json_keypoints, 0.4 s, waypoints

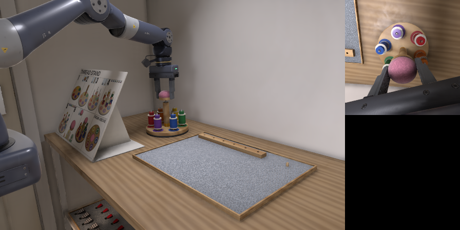R 721 86 147, 0 -1 -100, -21 98 0, 52. Base. Camera -19 -650 333, 70 67 -25, 68 -73 -5
{"arm": {"points": [721.2, 86.4, 267.3, 728.6, 50.5, 147.5, 713.3, 120.9, 147.1]}, "base": [0.0, 0.0, 0.000]}

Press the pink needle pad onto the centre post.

{"arm": {"points": [722.1, 86.8, 261.8, 728.4, 55.7, 142.0, 715.2, 116.6, 141.7]}, "base": [0.1, 0.2, 0.000]}
